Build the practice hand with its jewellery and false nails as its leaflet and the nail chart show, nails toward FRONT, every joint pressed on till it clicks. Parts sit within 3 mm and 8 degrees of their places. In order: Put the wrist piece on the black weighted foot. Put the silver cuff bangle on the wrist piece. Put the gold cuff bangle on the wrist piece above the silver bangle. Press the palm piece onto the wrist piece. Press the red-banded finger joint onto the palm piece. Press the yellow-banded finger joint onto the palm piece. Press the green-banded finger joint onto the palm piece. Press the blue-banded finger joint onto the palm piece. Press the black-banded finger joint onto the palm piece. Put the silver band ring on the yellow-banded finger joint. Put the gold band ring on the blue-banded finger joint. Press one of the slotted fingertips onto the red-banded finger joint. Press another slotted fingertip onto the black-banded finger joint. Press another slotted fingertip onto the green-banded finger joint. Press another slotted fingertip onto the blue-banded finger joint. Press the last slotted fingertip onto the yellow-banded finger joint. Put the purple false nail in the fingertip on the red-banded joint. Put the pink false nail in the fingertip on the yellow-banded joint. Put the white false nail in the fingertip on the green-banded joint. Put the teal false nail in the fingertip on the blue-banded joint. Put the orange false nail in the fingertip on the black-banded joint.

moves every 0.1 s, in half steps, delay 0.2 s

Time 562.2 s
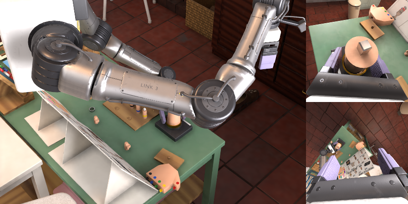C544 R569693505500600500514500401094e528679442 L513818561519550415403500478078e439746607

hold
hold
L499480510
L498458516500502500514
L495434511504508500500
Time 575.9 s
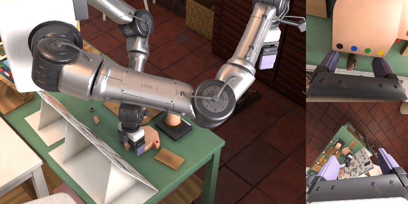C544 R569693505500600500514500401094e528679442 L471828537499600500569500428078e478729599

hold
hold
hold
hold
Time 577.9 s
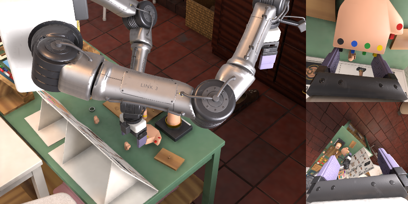C544 R569693505500600500514500401094e528679442 L474817539499600500569500428079e482723606

L522472520
L524472522
L522472522
L518472516
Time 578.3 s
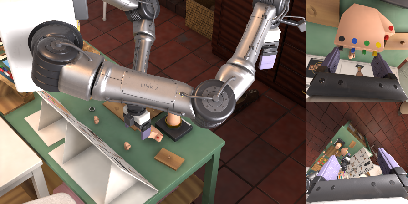C544 R569693505500600500514500401094e528679442 L479810543499600500569500428079e485717611

L511470509e513476511
L504470504
L500480500
hold
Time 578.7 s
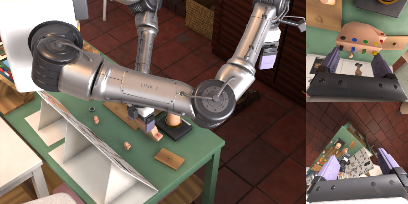C544 R569693505500600500514500401094e528679442 L481804546499600500569500428079e487712614

hold
hold
L499488492496500502507
L496480482493500507500
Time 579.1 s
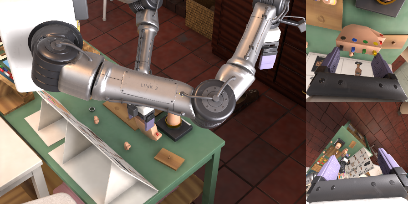C544 R569693505500600500514500401094e528679442 L481803546499600500569500428079e487712615

L495486466485500516500
L493500454480502520500
L496512464485500514500
L499520486495500507500
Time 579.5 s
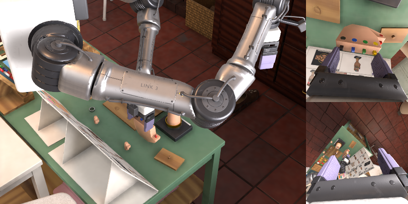C544 R569693505500600500514500401094e528679442 L480801539489599490569500427079e488712613

L500516498498500502500
hold
hold
hold
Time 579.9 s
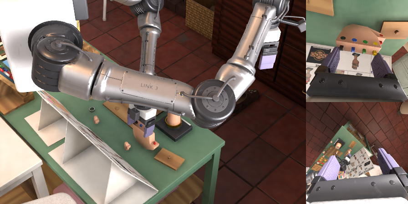C544 R569693505500600500514500401094e528679442 L480804537486598487569500427078e488713612

L500502502
L500506502
L500510502
L500508500
L500504500
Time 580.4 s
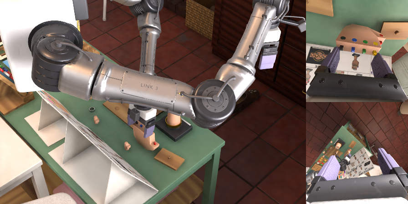C544 R569693505500600500514500401094e528679442 L480805537486598487569500427078e488714612

L500502500500500500514
L500502500500500500511
hold
hold
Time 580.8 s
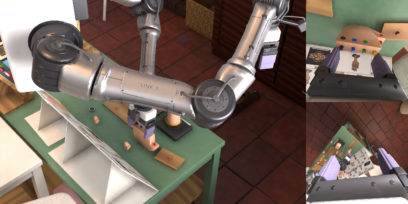C544 R569693505500600500514500401094e528679442 L480806537486598487569500427081e487714611

hold
hold
hold
hold
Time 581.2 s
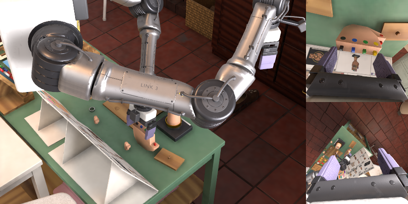C544 R569693505500600500514500401094e528679442 L480806537486598487569500427089e487714611

hold
L500480502500496500500
L502464502502488498466
L504468504504468496500
L504486502506448497500
L502494504506436497500
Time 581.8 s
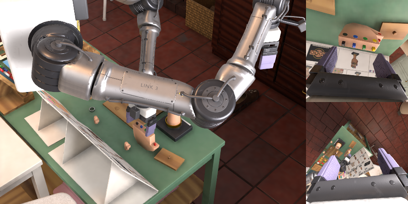C544 R570693505500600500514500401094e528679442 L480801538489599487576500436089e486713614

L506496503508432495500
L506496503508430497500e469526509
L506498503508430499500
L507498505508430499500
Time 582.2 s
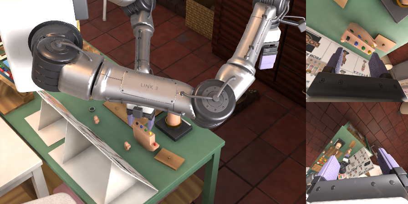C544 R569693505500600500514500401094e528679442 L481800538497599489598500479056e479719618

L503498506510430501500
L502498504508430501500
L504498504508432501500
L503502506508436503500e477520494
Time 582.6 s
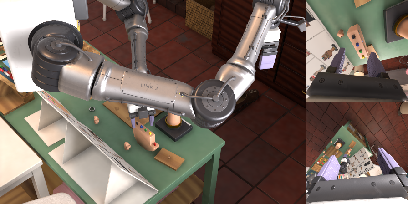C544 R569693505500600500514500401094e528679442 L483799539501600495595501531055e472725618

L502506504506442503500
L502514502504460504500
L498520502502480502500
L498516500500492500500
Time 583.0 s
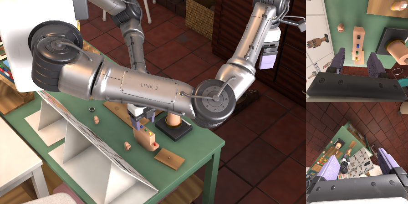C544 R569693505500600500514500401094e528679442 L484800540500600500575500566055e468729617

hold
hold
hold
L504518500
L506538499
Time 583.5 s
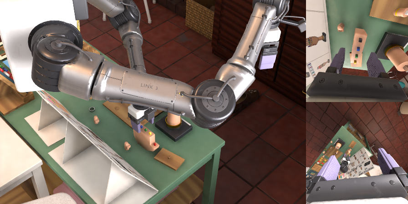C544 R569693505500600500514500401094e528679442 L483802540499600500573500569055e467730616

L504548498
L500546498
L500542500
L500536500
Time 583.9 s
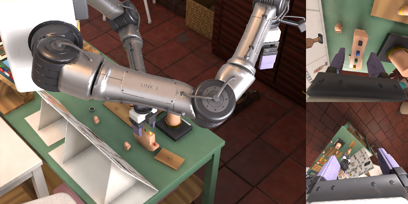C544 R569693505500600500514500401094e528679442 L484810540499600500573500568055e465732613

L498522500
hold
hold
L502498500500500500460
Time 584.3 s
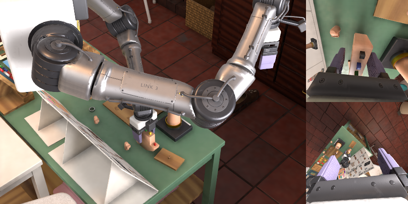C544 R569693505500600500514500401094e528679442 L484816540499600500573500568055e464734611

L500500500500500500460
L500500500500500500460
hold
L500500500500500500460
L500500500500500500460
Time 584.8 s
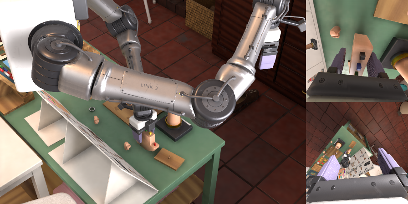C544 R569693505500600500514500401094e528679442 L484816540499600500573500568044e464734611

L500500500500500500465
hold
hold
hold
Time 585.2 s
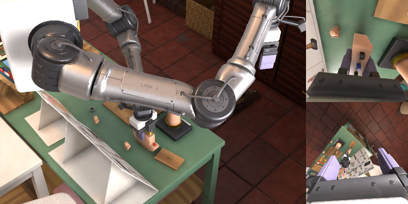C544 R569693505500600500514500401094e528679442 L484816540499600500573500568027e464734611

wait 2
L500488500e509494505
L502474502
L509464505
L515460511
L534448523
L552436537
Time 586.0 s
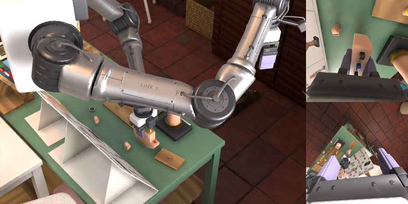C544 R569693505500600500514500401094e528679442 L485811541499600500573500568027e466731614

L565426548
L567422552
L569420551e528440543
L567422552500502500500e528440539
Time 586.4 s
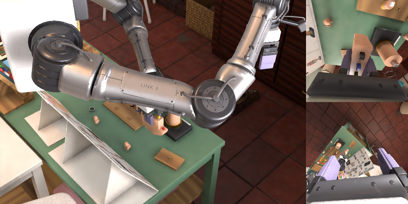C544 R569693505500600500514500401094e528679442 L496797549500600500573500568027e471722623

L567434550
L558454542
L539486528
L517512512
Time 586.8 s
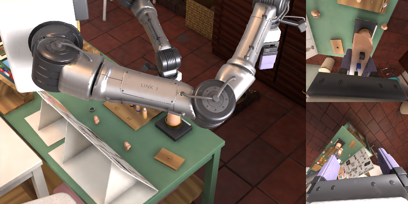C544 R569693505500600500514500401094e528680442 L510782560500600500574501568027e475711631

L502518502
hold
hold
hold
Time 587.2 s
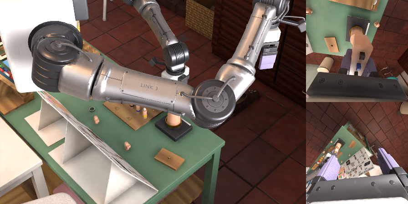C544 R569693505500600500514500401094e528680442 L514783562499600500574501568027e475711630

L500504500
L500510498
L500512498
L500512498
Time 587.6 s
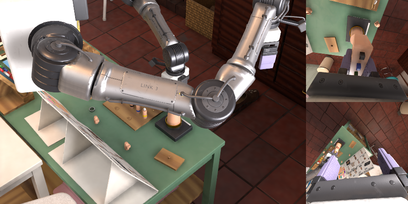C544 R569693505500600500514500401094e528680442 L514784562499600500574500568027e475712630

L500510500
L500508500
L502506500
hold
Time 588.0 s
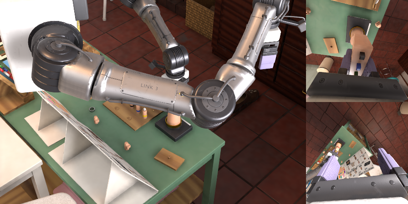C544 R569693505500600500514500401094e528680442 L514786562499600500574500568027e475713629

hold
L500498500
hold
L500502500
L500508500
L500512500
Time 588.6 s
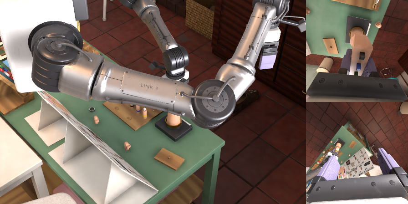C544 R569693505500600500514500401094e528680442 L514787562499600500574500568027e475713629

L500510500
L500510500
L500510500
L498512500
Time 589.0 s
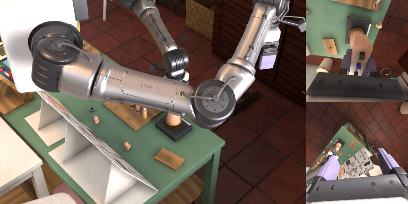C544 R569693505500600500514500401094e528680442 L514789562499600500574500568027e475714628

L498514500
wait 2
L500510500
L500508500
L500506500
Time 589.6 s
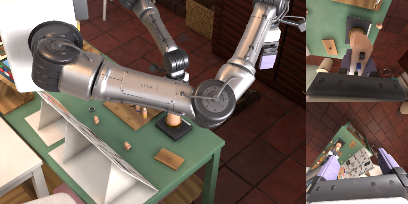C544 R569693505500600500514500401094e528680442 L514790562499600500574501568027e475714628

hold
hold
L500500500
hold
hold
hold
L500500500500500500517
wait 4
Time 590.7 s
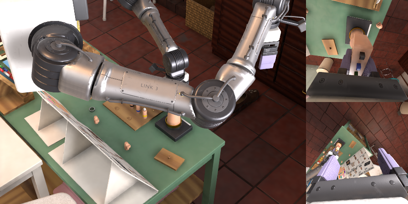C544 R569693505500600500514500401094e528680442 L514790562499600500574501568036e475714628

hold
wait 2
L500478500
L500454500500500500492
L498442504
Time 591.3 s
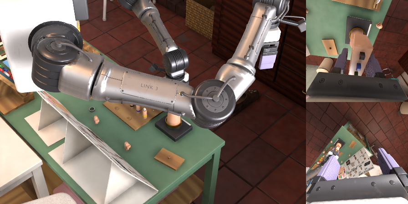C544 R569693505500600500514500401094e528680442 L513789562499600500574501568044e475714629

L491444509502500502500
L472454521504500504500
L453470533507500505500
L438490544507500507500
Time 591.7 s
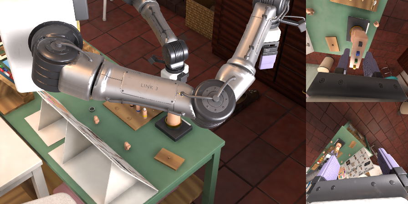C544 R569693505500600500514500401094e528680442 L512777563499600501574500568036e474709634

L432506549507500507500
L432532549507500507500
L434554549509500507500
L432568549509500507500e460508520
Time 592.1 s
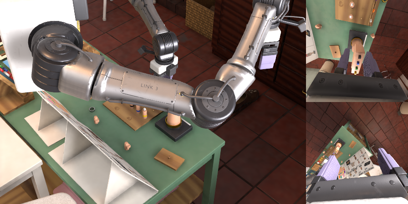C544 R569693505500600500514500401094e528680442 L499776572494600506574500568036e465707641

L431572553509500507500
L429574555507500507500
L427574553507500507500
L427572551509500507500
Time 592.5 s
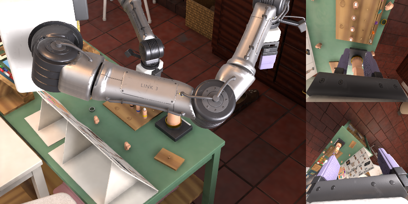C544 R569693505500600500514500401094e528680442 L484791583489599512573500568036e456709645

L430570549509498507500
L442562540507498505500
L457554530505500506500
L476544516
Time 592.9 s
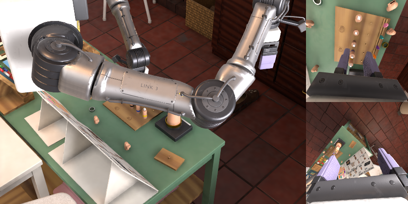C544 R569693505500600500514500401094e528680442 L469806594483597517573500568036e448713646

L490534505
L498518500
L500506500
hold
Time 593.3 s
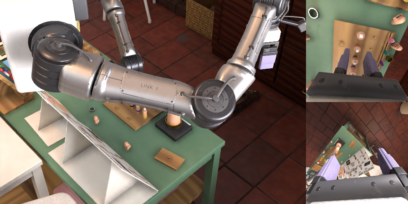C544 R569693505500600500514500401094e528680442 L464815597482597518573501568036e447716644

hold
L504514500502500500500
L506528499502502500500e513512485
L504534498
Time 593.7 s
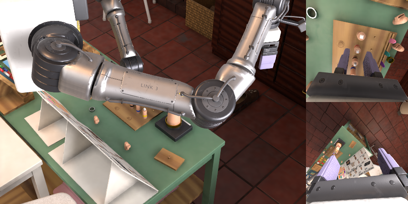C544 R569693505500600500514500401094e528680442 L465815597482597519573501568036e447716644

L502534500
L498532500
L498524500
L500514500
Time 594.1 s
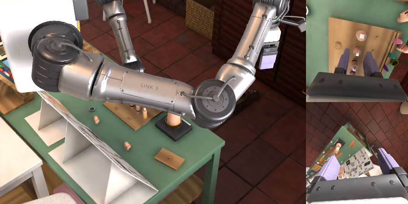C544 R569693505500600500514500401094e528679442 L465823597482596519574500568036e449720640

hold
hold
L500498500500500500464
hold
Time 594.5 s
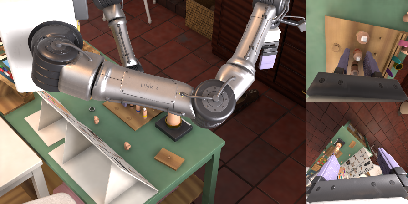C544 R569693505500600500514500401094e528679442 L465825597482596519574500568036e449721639

L500500500
hold
hold
hold
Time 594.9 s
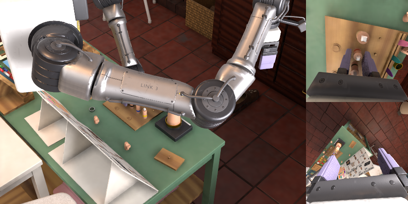C544 R569693505500600500514500401094e528680442 L465825597482596519574500567020e449721639

hold
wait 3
L500486500
L500470500
L504456498
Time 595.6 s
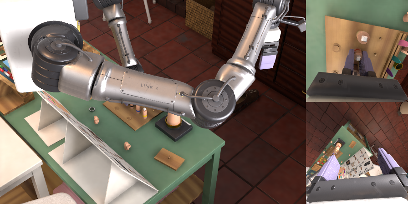C544 R569693505500600500514500401094e528680442 L465825597482596519574500567016e449720640

L511448493
L526442477
L543436466
L558428454e544484494
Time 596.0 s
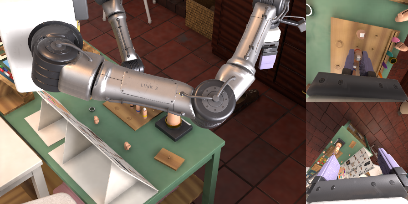C544 R569693505500600500514500401094e528680442 L467815596482596519574500568016e449716643

L565420449e551482489
L569416447e555484485
L569416445
L569414443
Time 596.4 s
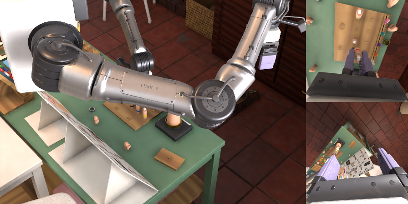C544 R569693505500600500514500401094e528680442 L479799586482596519574500568016e459712641

L567414443
L563420448
L559430450
L560448452
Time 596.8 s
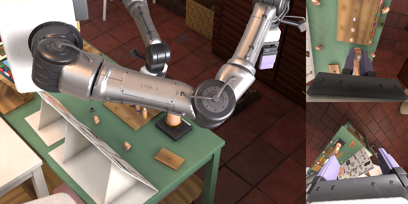C544 R569693505500600500514500401094e528680442 L493781574482596519574500567016e471709636

L564464452
L571480445
L576492438e558496432
L572502439
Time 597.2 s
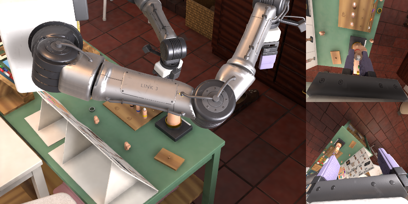C544 R569693505500600500514500401094e528680442 L507770564482596519574500568016e482708626

L563508448
L546520461
L535532472
L521542486
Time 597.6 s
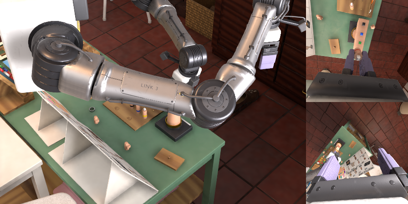C544 R569693505500600500514500401094e528680442 L521771552481596520574501568016e491709612

L507546493
L502544500
L500536500
L502520500
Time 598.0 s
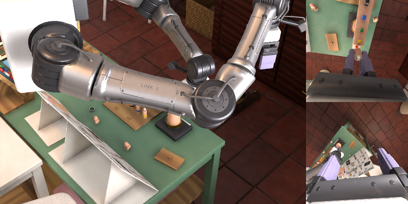C544 R569693505500600500514500401094e528680442 L525780549482596520574500568016e491713607

L500508500
hold
hold
L498502502500498500500
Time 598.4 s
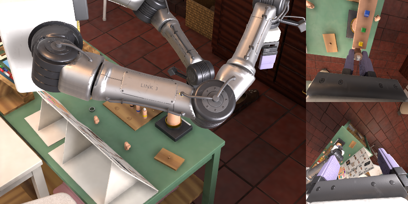C544 R569693505500600500514500401094e528680442 L525784549482596519574500567016e491714606

L496506504
L496508504
L500508502
L502508500
L500508500
